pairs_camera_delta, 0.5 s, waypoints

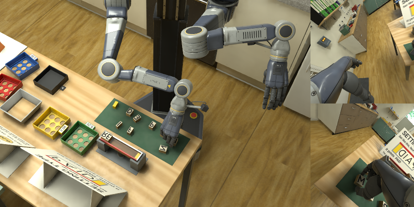R 77 152 1605, -1 59 81, -40 74 -54, 24, tips 15 20 124, 15 74 125, 7 44 74, -10 40 66, -21 39 60. L 403 -37 1405, -1 59 81, 13 -80 58, 96, tips 15 12 123, 21 -106 124, 4 -106 125, -13 -107 122, -28 -104 102. Base. Camera 1408, 1 -59 -81

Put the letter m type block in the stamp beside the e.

R: position x=-1 y=+0 z=+0 grip=-9 thumb thumb_x=+0 thumb_y=+6 thumb_z=+0 index index_x=+0 index_y=-9 index_z=+0 middle middle_x=+0 middle_y=+0 middle_z=+0 ring ring_x=+0 ring_y=+0 ring_z=-1 little little_x=+0 little_y=+0 little_z=+0 | L: position x=+0 y=+0 z=+0 rotation rx=-0.1 ry=+0.0 rz=+0.0 thumb thumb_x=+0 thumb_y=+0 thumb_z=+0 | base forward=+0 left=+0 turn_left=+0.0
